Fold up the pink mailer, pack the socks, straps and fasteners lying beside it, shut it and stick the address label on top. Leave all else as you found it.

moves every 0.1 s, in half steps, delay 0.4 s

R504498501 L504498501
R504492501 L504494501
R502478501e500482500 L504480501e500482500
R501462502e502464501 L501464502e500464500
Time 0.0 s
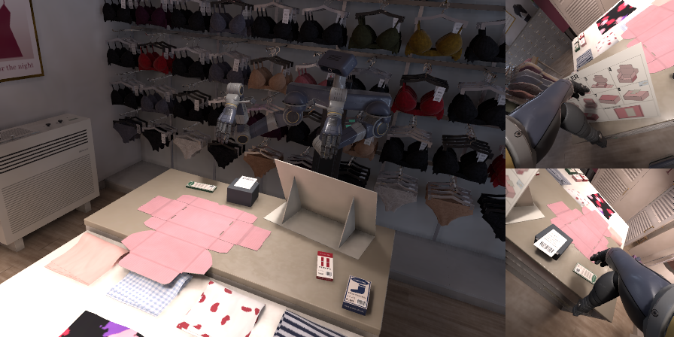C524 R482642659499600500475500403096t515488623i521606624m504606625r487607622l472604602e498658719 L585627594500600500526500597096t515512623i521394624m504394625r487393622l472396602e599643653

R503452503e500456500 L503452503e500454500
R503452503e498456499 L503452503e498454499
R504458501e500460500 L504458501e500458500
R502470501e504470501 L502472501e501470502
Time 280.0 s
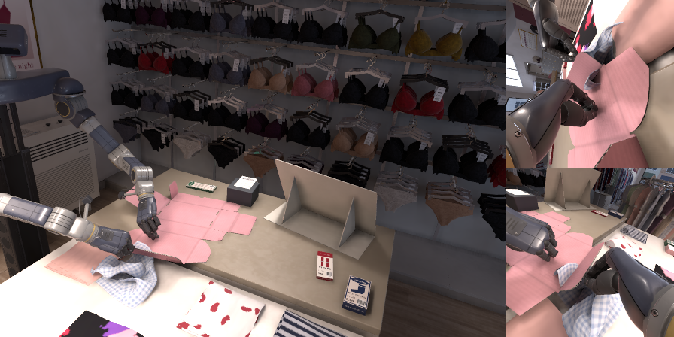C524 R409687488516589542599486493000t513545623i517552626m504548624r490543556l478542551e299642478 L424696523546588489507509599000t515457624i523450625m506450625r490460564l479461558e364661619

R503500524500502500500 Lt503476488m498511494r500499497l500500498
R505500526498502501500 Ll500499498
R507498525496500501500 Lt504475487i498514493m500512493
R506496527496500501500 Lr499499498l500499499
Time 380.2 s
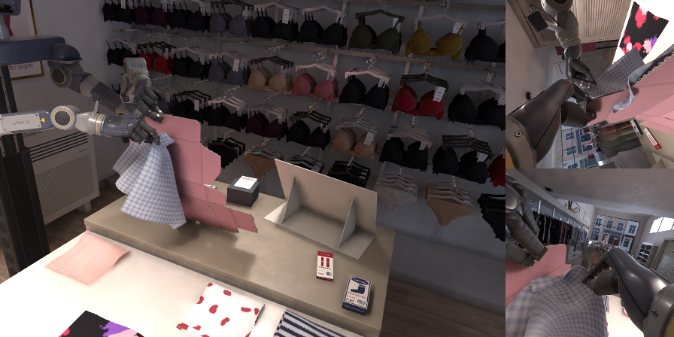C524 R434592494568568528573440468000t510544623i521541622m506557630r490543556l478542551e304587473 L433583525578557474528505596000t514461625i523449626m508448623r490457556l478458551e379604614

R476524463500498500500t506515495i499498499m499483491 L481524465507500496500
R478524464t505513495i500498499 L479526464507502496500i497510496m497515491
R479526464t506516494i499497499m499482491e490534505 L479528464507502498500t507472487i496507497m498514492
R480528463499498502500t506519492i499496498m499481489 L481526467507500498500
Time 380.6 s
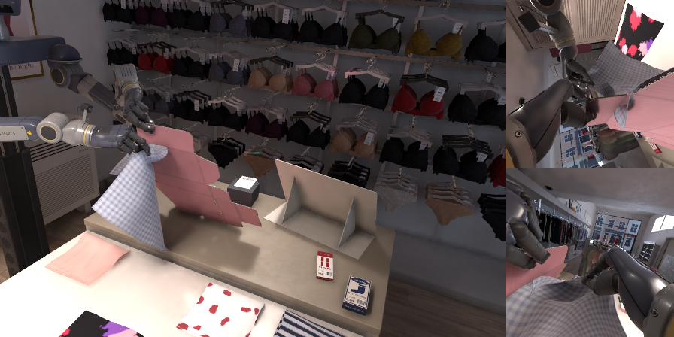C524 R429597485567568529574440469000t511544623i521541622m506557630r490543556l478542551e299588470 L428589515579557477529499596000t513461625i523450625m509447624r490457556l478458551e378604609

R480530463t507522490i498495497m499479488 L481528467507500498500t509472488i497510496m500512494
R481534465t506521491m498480489 L481532467509500497500
R484542470500498500500t504512496i499499500m496484492 L479542466512500495500
R483550474500496500500i499500500 L479546466514500494500
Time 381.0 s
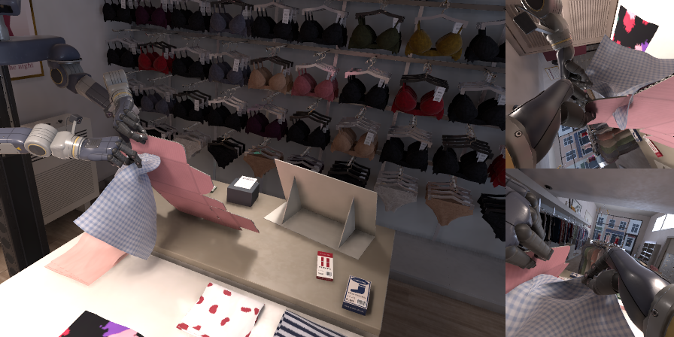C524 R425603477567568530574440470000t511544623i522541622m505557630r490543556l478542551e295596470 L424594506580557479529493595000t512460624i524450625m505447624r490457556l478458551e376603603

R482552476499496502500m496484492 L481548465517500493500i497508496m500514492
R482546476 L483546468514500494500
R485538481500498500500t506512496 L483542472512500495500
R488524490 L487532481510500495500
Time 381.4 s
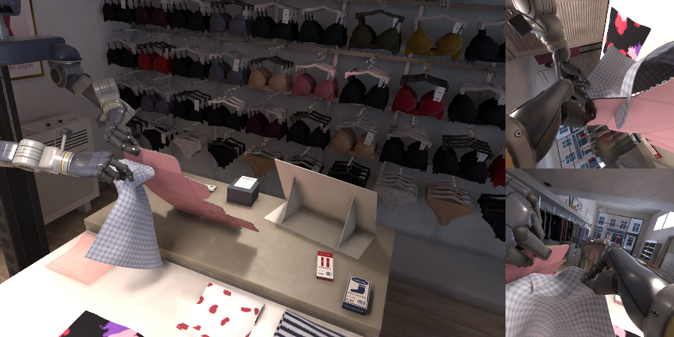C524 R421611468566569531575441471000t513544623i523541622m509557630r490543556l478542551e293604473 L420602498581556484529485594000t512460625i525451625m505446625r490457556l478458551e374602597

R494510500 L492514493
R497500503499500502500
L499498504
Lt510473488m499516491
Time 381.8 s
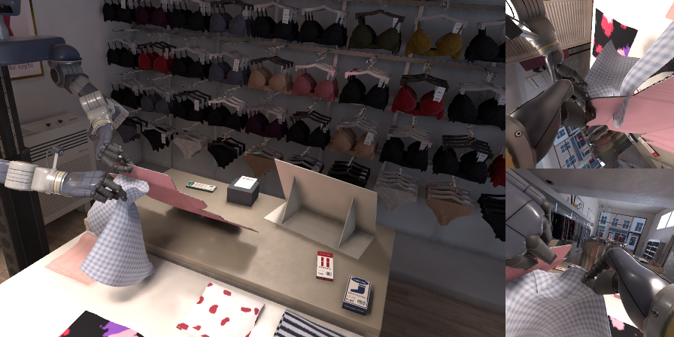C524 R418622462565569532576441472000t511544623i522542623m507557630r490543556l478542551e293611476 L417613490584554491528472592000t513460625i525450625m506446625r490457556l478458551e370601589

hold
R498496501
Lm500514492
R499494504 L498498506499500502500
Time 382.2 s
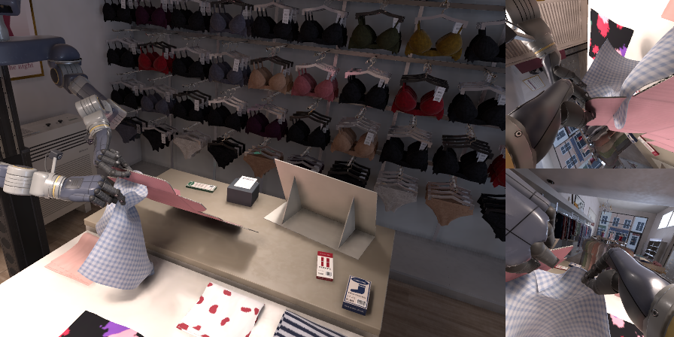C524 R417624462564569533577442473000t511544623i522542623m507557630r490543556l478542551e293612477 L416615489584553492528470591000t513460624i525450625m506446625r490457556l478458551e369601588

L500498506
Lm502512494
hold
hold
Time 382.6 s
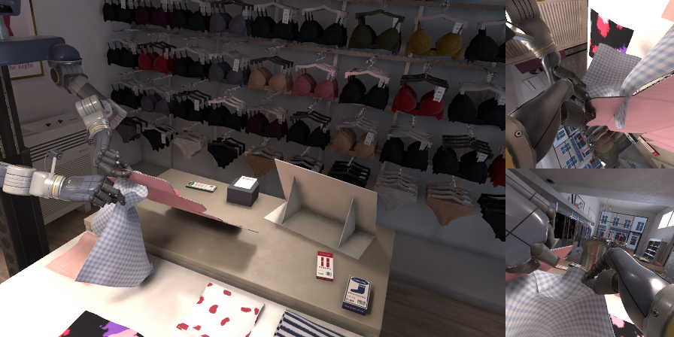C524 R417623461564569533577442473000t511544623i522542623m507557630r490543556l478542551e293612477 L416615489584553492528470591000t512460624i525450625m504446625r490457556l478458551e369601588

Lt511473488m501514492
hold
Lm499516491
Lm498517490
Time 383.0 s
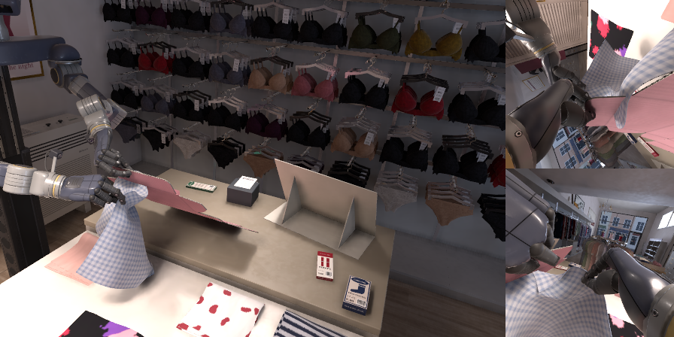C524 R418623461564570533577442473000t511544623i522542623m507557630r490543556l478542551e293611477 L417615489584554492528470591000t512460624i525450625m504445625r490457556l478458551e369601588

Lm496518489
hold
Lm499516491
hold
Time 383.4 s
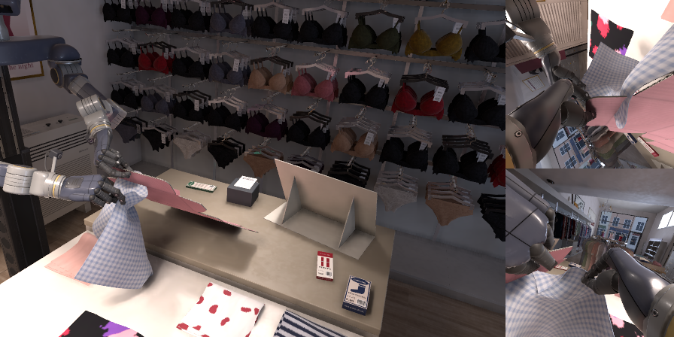C524 R417623461564569533577442473000t511544623i522542623m507557630r490543556l478542551e293611477 L417615489584554492528470591000t514460625i525450625m509446625r490457556l478458551e369601588

Lm497517490
Lt510473488m496518489
hold
hold
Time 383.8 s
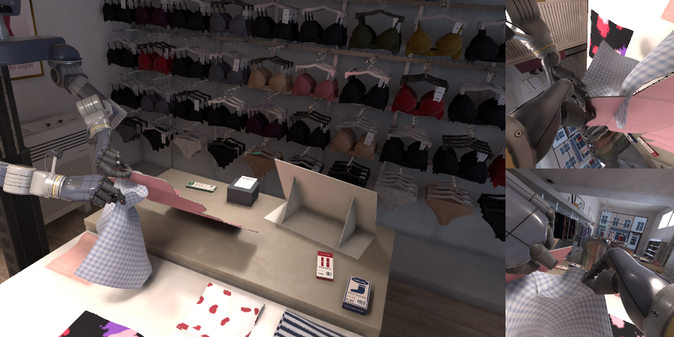C524 R418623461564569533577442473000t511544623i522542623m507557630r490543556l478542551e293611477 L417615489584554492528470591000t513460625i525450625m507446625r490457556l478458551e369601588

Lm499516491
hold
hold
hold
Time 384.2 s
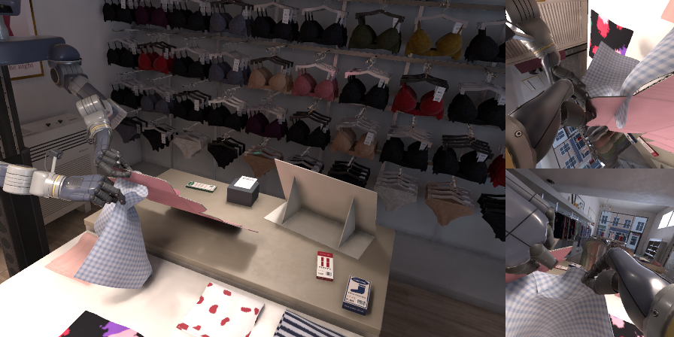C524 R418623461564569533577442473000t511544623i522542623m507557630r490543556l478542551e293611477 L417615489584554492528470591000t514460625i525450625m506445625r490457556l478458551e369601588

hold
hold
hold
hold
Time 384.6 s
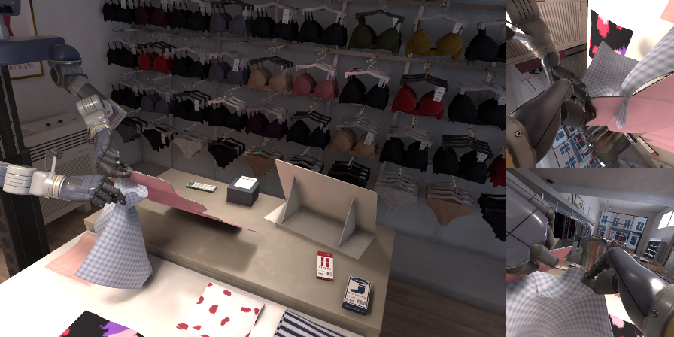C524 R418623461564569533577442473000t511544623i522542623m507557630r490543556l478542551e293611477 L417615489584554492528470591000t513460625i525450625m505445625r490457556l478458551e369601588

hold
hold
hold
hold
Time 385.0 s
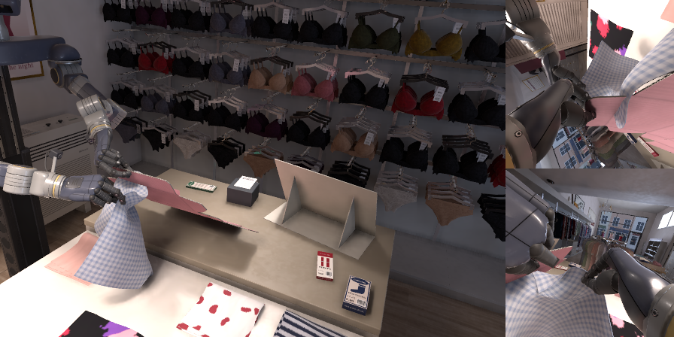C524 R418623461564569533577442473000t511544623i522542623m507557630r490543556l478542551e293611477 L417615489584554492528470591000t513460625i525450625m505445625r490457556l478458551e369601588

hold
hold
hold
hold
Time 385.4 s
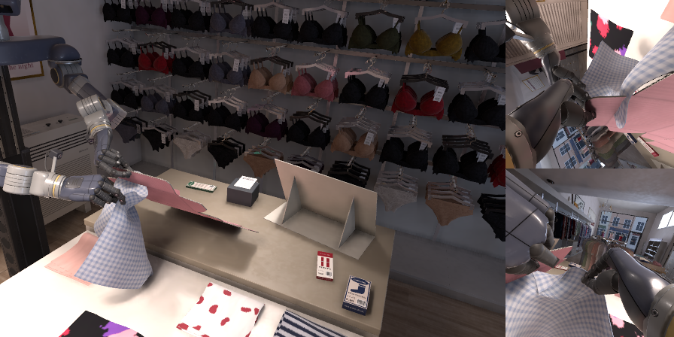C524 R418623461564569533577442473000t511544623i522542623m507557630r490543556l478542551e293611477 L417615489584554492528470591000t513460625i525450625m505445625r490457556l478458551e369601588

hold
hold
hold
hold
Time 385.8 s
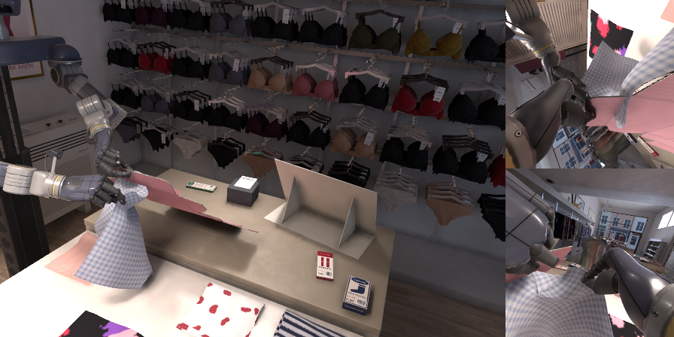C524 R418623461564569533577442473000t511544623i522542623m507557630r490543556l478542551e293611477 L417615489584554492528470591000t513460625i525450625m505445625r490457556l478458551e369601588

R499502504 L499502504
R499510504e504506499 L499512504e502510501
R499520504e503518497 L498522506e502522501
R497528503e504530499 L498530506e501532498
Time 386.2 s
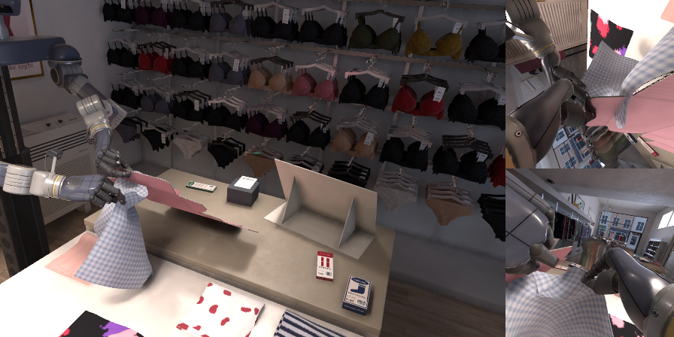C524 R418623461564569533577442473000t511544623i522542623m507557630r490543556l478542551e293611477 L417615489584554492528470591000t513460625i525450625m505445625r490457556l478458551e369601588

R499538504e505538504 L499538504e499538498
R499546504e507544504 L499548504e498544499
R499550504e506546506 L499552504e498548499
R497544503e505542504 L499546504e498544499
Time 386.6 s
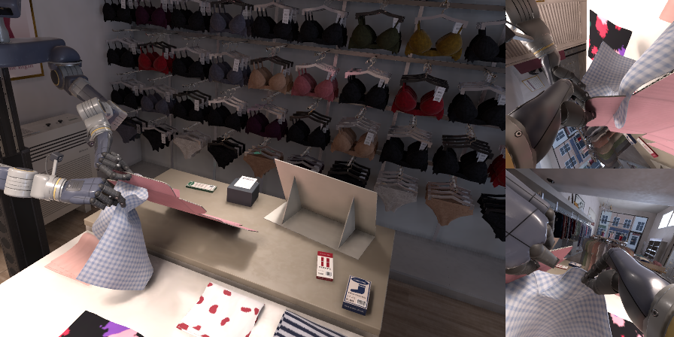C524 R418626461564570533577442473000t511544623i522542623m507557630r490543556l478542551e293614476 L416618489584554492528470591000t513460625i525450625m505445625r490457556l478458551e369603588

R497538503e506540502 L499538504e499540498
R497536503e506540502 L499538504e501540498
R497538503e506540502 L499540504e501540498
R499540504e506540502 L501540504e500542500
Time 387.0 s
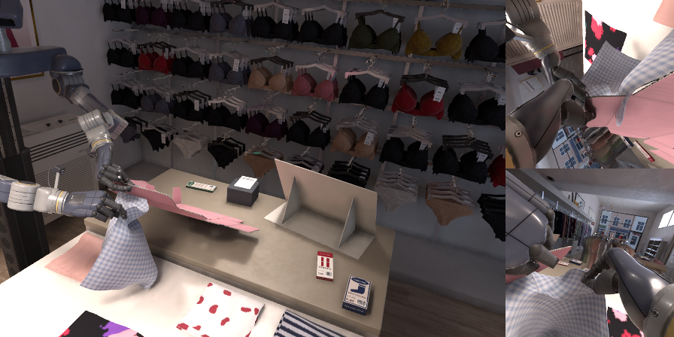C524 R418636461564569533577442473000t511544623i522542623m507557630r490543556l478542551e293623477 L416628489584554492528470591000t513460625i525450625m505445625r490457556l478458551e369613588

R499540502e506540502 L501542504e498544499
R499540502e506540502 L499542504e498544499
R497536503e504540501 L499538504e501540498
R497538503e504540501 L499538504e500540500
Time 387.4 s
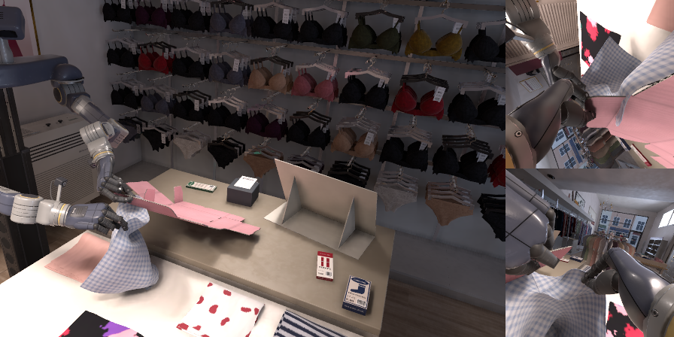C524 R417646462564569533577442473000t511544623i522542623m507557630r490543556l478542551e293632477 L416637489584554492528470591000t513460625i525450625m505445625r490457556l478458551e369622588

R497538503e506540502 L498540506e500542500
R499540504e506540502 L499542504e498542499
R499538504e506540502 L501540504e498542499
R498536501e506538502 L499538504e501540498
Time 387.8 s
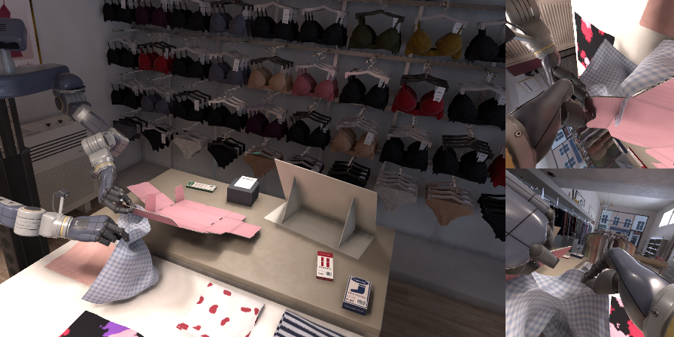C524 R418655462564569533577442473000t511544623i522542623m507557630r490543556l478542551e293642477 L416647489584554492528470591000t513460624i525450625m505445625r490457556l478458551e369632588

R498536501e506538502 L499538504e500540500
R497538503e504538501 L499538504e500540500
R499538504e504538501 L501540504t513473487i497507497e498540499
R499536502e506538502 L501538504e500540500
